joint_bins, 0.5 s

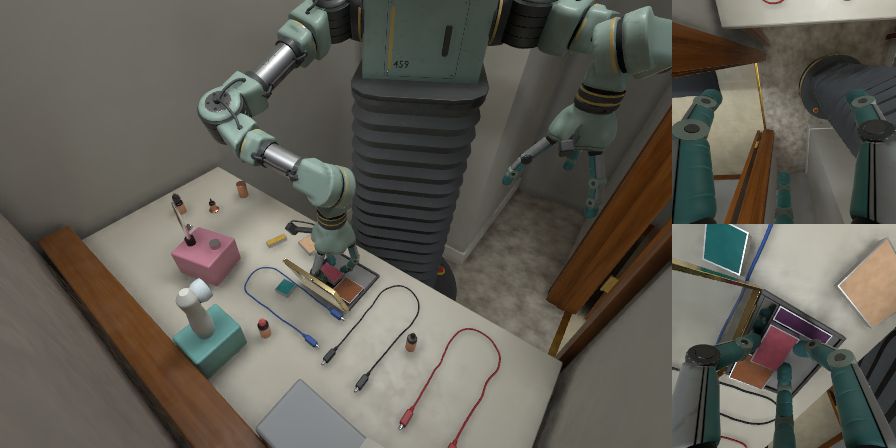R joints 68 31 -94 100 -140 94 70, 458 -133 35, 0 0 -100, -89 45 0, 35, tips 0 -38 147, 17 10 147, -17 10 147. L joints 81 61 -71 133 -130 126 -63, 359 275 260, 0 0 -100, 0 -100 0, 142, tips 0 82 147, 71 -41 147, -71 -41 147. Torso joints 439. Base. Camera 950 4 652, -71 -18 -68, -22 97 -3

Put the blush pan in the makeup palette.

126 127 128 126 127 126 128 37 128 128 128 128 128 128 128 128 128 128 128 128 128 128 128 128 255 128 128 128 128 128 128 128 128 128 128 128 128 128
